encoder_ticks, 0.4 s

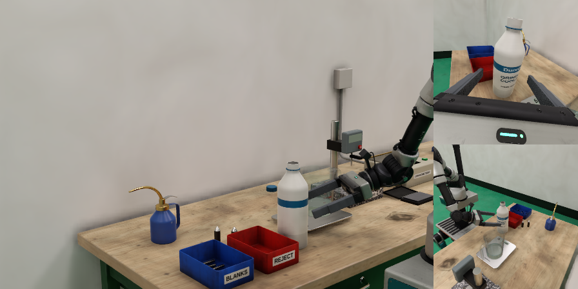R joints 56 46 23 116 66 60 -153, 498 -33 121, 47 81 -34, 87 -50 0, 128. Torso joints 255. Camera -643 1166 689, 77 -59 -23, -61 -79 -2
2681,2566,2312,3365,2804,2733,310,128,255

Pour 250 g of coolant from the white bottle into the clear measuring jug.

2735,2518,2282,3349,2737,2819,357,128,255
